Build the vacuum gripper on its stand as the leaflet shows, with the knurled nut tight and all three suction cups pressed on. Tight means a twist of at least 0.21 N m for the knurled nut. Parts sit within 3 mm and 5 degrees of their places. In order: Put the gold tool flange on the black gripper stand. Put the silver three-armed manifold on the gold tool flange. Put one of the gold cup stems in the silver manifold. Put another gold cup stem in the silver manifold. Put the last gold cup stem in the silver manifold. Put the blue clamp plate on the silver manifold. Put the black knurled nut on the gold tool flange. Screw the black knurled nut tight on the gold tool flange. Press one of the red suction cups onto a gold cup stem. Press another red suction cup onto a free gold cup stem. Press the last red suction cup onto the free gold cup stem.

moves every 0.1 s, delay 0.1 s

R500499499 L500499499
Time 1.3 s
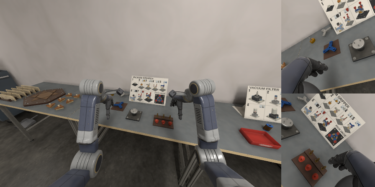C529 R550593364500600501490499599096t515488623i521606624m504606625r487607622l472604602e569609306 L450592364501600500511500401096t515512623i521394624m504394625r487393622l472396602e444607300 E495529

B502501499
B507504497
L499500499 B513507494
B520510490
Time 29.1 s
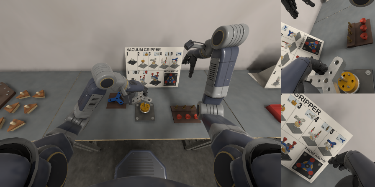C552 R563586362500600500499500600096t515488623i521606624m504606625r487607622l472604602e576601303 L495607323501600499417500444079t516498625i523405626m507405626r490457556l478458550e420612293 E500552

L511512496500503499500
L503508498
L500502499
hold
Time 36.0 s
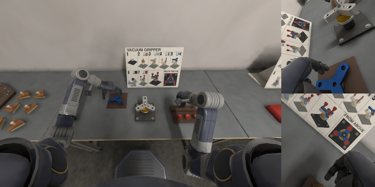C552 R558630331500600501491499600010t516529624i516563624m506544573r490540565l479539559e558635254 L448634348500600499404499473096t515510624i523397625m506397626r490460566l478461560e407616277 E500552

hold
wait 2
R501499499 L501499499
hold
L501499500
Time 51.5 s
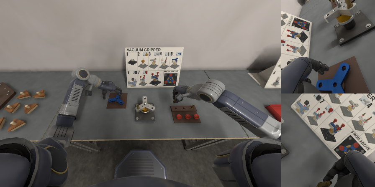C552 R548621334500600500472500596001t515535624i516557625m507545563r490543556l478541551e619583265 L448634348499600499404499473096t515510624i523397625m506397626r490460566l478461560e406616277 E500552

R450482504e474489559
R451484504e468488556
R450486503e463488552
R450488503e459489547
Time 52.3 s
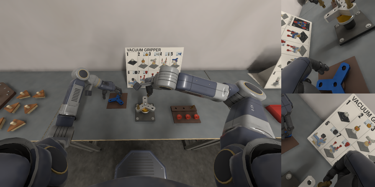C552 R506610337501600500472501596001t515535624i516557625m507545563r490543556l478541551e589574308 L448634348500600499404499473096t515510624i523397625m506397626r490460566l478461560e407616277 E500552

R494506499
hold
hold
hold
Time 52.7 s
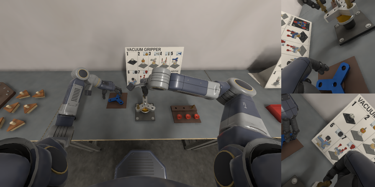C552 R503612337501600499472501596001t516535624i516557625m507545563r490543556l478541551e587574309 L448634348500600499404499473096t515510624i523397625m506397626r490460566l478461560e407616277 E500552

hold
hold
R501500499
R502500499
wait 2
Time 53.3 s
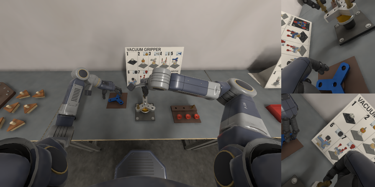C552 R503612337501600499472501596001t516535624i516557625m507545563r490543556l478541551e588574309 L448634348500600499404499473096t515510624i523397625m506397626r490460566l478461560e407616277 E500552

R500499499
R500499499501500500500t501511497
R501500499503500500500
R502501499504500499500
R502501499503500499500
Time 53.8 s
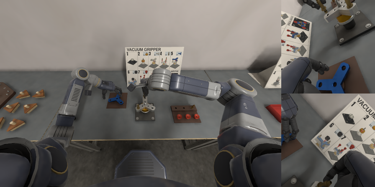C552 R504612337501600501472499596001t516535624i516557625m507545563r490543556l478541551e588575309 L448634348500600499404499473096t515510624i523397625m506397626r490460566l478461560e407616277 E500552

R502502499
R501502499
R501502499
R501502499
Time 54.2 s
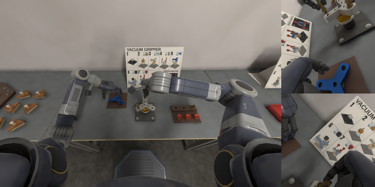C552 R504613337502600503472497596001t516535624i516557625m507545563r490543556l478541551e589575308 L448634348500600499404499473096t515510624i523397625m506397626r490460566l478461560e407616277 E500552

R500503499
R500505499
R500506499
R501506499
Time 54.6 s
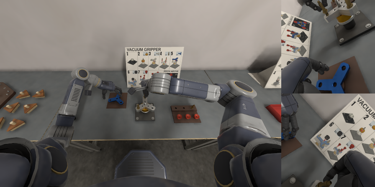C552 R504615337502600503472497596001t516535624i516557625m507545563r490543556l478541551e589576308 L448634348500600499404499473096t515510624i523397625m506397626r490460566l478461560e407616277 E500552

R501505499
R501503499
Rt500510497
hold
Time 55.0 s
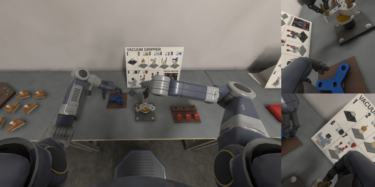C552 R504617337502600503472497596000t516536624i516556625m507545563r490543556l478541551e589577307 L448634348500600499404499473096t515510624i523397625m506397626r490460566l478461560e407616277 E500552

hold
Rt501506498i501494498
R500498499t500501500i500499500
Rt501499500i500501500
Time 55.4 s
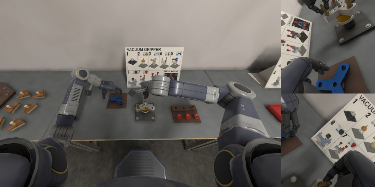C552 R504617337502600503472497596001t515535624i516557625m507545563r490543556l478541551e589577307 L448634348500600499404499473096t515510624i523397625m506397626r490460566l478461560e407616277 E500552

Rt501498500i500502500
Rt501497499i500503499
Rt500492500i499508500m500500502r500499502l500499501
Rt499493500i499509500m500497504r500499504l501497503
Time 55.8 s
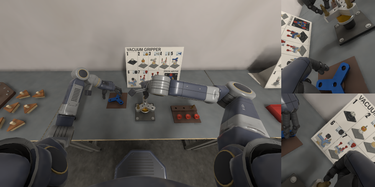C552 R504617337502600503472497596004t516533624i516559625m507545563r490543556l478541551e589577307 L448634348500600499404499473096t515510624i523397625m506397626r490460566l478461560e407616277 E500552

Rm500499507l500498505
R501490499m500500504r500499506l500499503
R501476499m500500503l500500502e499485504
R515476498m499500502r500499505l500501503e512486495
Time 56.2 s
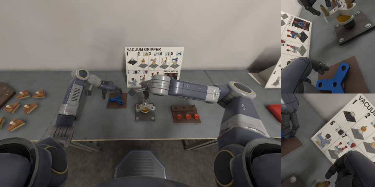C552 R504615338501600503472497596015t515526624i515568625m507543569r490541561l478539555e589577308 L448634348500600499404499473096t515510624i523397625m506397626r490460566l478461560e407616277 E500552

R536486497r500499503e533497477
R551497496m500500502r500500502l500501503e545505461
R556504496499499501500m500500502e546509452
R556507496m500500502l501500501e542511446
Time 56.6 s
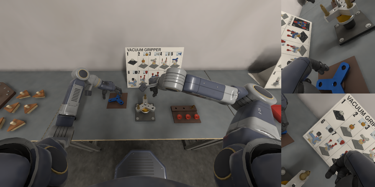C552 R518610337502600503472497596015t515526624i515569625m506543571r490540566l478540558e601575299 L448634348500600499404499473096t515510624i523397625m506397626r490460566l478461560e407616277 E500552

R555509495m500500502l501499501e535512442
R554510494m500500502e529510439
R553511493499499500500m500501502e522510438
R553512493e514509441
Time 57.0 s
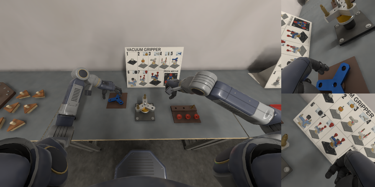C552 R542613336501600503471498596015t515526624i515569625m506543573r490541566l479539560e617579273 L448634348500600499404499473096t515510624i523397625m506397626r490460566l478461560e406616277 E500552

R552514494e508508446
R551515495e503507451
R551517495499499500500e499507457
R548518495e497507464
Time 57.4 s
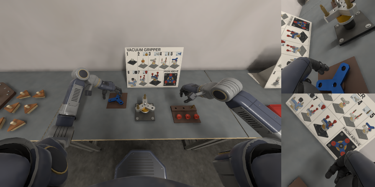C552 R565620334500600502471498596015t515526624i515569625m506544574r490541566l479539560e622583249 L448634348500600499404499473096t515510624i523397625m506397626r490460566l478461560e406616277 E500552

R542517495e496506473
R532516496
R520514498
R510510499
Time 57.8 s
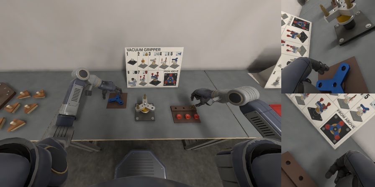C552 R583627332500600501470499595015t515526624i515569625m506544574r490541566l479539560e620586236 L448634348500600499404499473096t515510624i523397625m506397626r490460566l478461560e406616278 E500552

hold
hold
hold
hold
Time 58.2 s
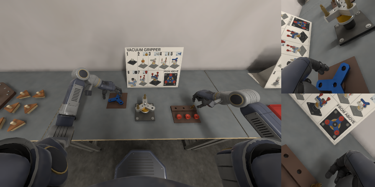C552 R586630332500600501470499595015t515526624i515569625m506544574r490541566l479539560e619587234 L448634348500600499404499473096t515510624i523397625m506397626r490460566l478461560e406616278 E500552

hold
R499499499
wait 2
R499500500500499500500
R498506500
R498512500
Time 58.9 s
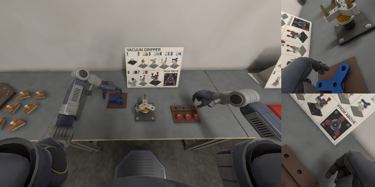C552 R586631332500600501469499595015t515526624i515569625m506544574r490541566l479539560e619588235 L448634348500600499404499473096t515510624i523397625m506397626r490460566l478461560e406616278 E500552

R499515500
R499515499
R499513499
R499511498
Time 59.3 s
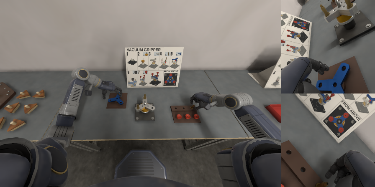C552 R585637332500600501469499595015t515526624i515569625m506544574r490541566l479539560e618591234 L448634348500600499404499473096t515510624i523397625m506397626r490460566l478461560e406616277 E500552

R500506499
hold
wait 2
Rt500505500i500496500
hold
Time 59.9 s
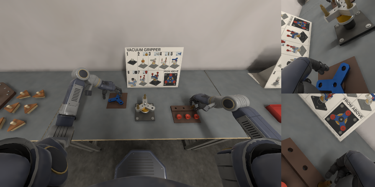C552 R585639332500600501469499595015t515526624i515569625m506544574r490541566l479539560e617593234 L448634348500600499404499473096t515510624i523397625m506397626r490460566l478461560e406616277 E500552

Ri500495500
Rt500504500i500495500
Rt500504500i500495500
Ri500495500
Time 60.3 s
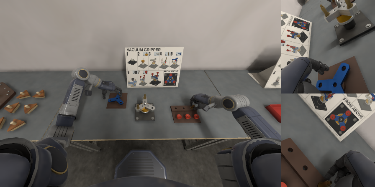C552 R585639332500600501469499595008t515531624i515564625m506544574r490541566l479539560e617593234 L448634348500600499404499473096t515510624i523397625m506397626r490460566l478461560e406616278 E500552

Rt500504500i501495500
Rt500504500i501495500
Rt499504500i500498500
Rt500503499i500496499
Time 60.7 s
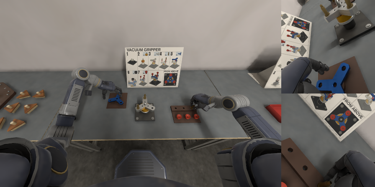C552 R585639332500600501469499595002t516534625i516559626m506544574r490541566l479539560e617593234 L448634348500600499404499473096t515510624i523397625m506397626r490460566l478461560e406616277 E500552

Rt500507497i501492497m500500498r500500498l500500498
Rt501511496i502488495m500500497r500500497
Rm500500497l501500497
R499497499t501512496i502489496m500500497r500500497
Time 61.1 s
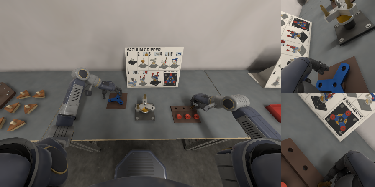C552 R585639332500600501469499595001t515535624i516557625m506544573r490540564l479539558e617593234 L448634348500600499404499473096t515510624i523397625m506397626r490460566l478461560e406616277 E500552

R499494499m500500497r500500497l501501497e503494502
R499492499m500500497
R499492499m500500497r500500497l500500498
R499491499t501511497m500500497l500500498
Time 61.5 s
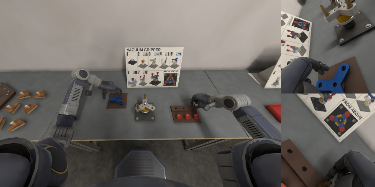C552 R585638332500600501469499595000t515536624i516557625m506544569r491540561l479540555e618591234 L448634348500600499404499473096t515510624i523397625m506397626r490460566l478461560e406616277 E500552

R499492499m500500497r499500497l500500498
R500493499
R500495499m500500497r500501498l500501498
hold
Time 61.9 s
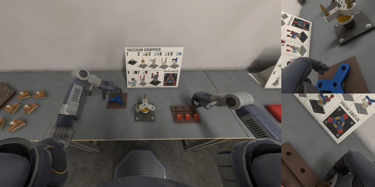C552 R585635332500600501469499595000t515536624i516557625m507544566r490540558l479540553e618590234 L448634348500600499404499473096t515510624i523397625m506397626r490460566l478461560e406616277 E500552

hold
Rt502511496m500501498r499501499l500501499
hold
R494494499
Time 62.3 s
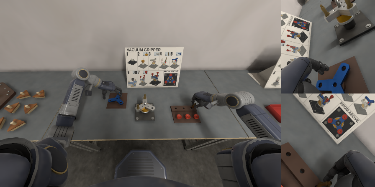C552 R585634332500600501469499595000t515536624i516557625m507544564r490541557l479541551e619589234 L448634348500600499404499473096t515510624i523397625m506397626r490460566l478461560e406616277 E500552

R484486497r500502499
R472480495
R460477493e506491518
R452476492
